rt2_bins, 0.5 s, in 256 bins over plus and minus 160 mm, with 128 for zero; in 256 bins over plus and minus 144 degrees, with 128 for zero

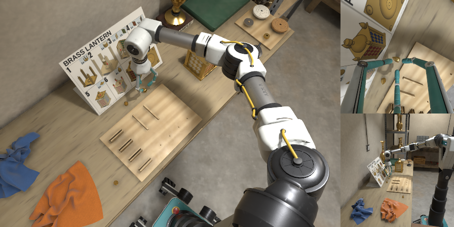R 578 -374 839, -7 0 -100, -98 17 7, 33, tips 0 -23 200, 20 11 199, -20 11 199. Base. Camera 231 21 1808, 16 -34 -93, -80 -60 9

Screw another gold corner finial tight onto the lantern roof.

0 135 126 99 128 124 131 203 128 127 128 129 129 128 127 128 128 128 128 128
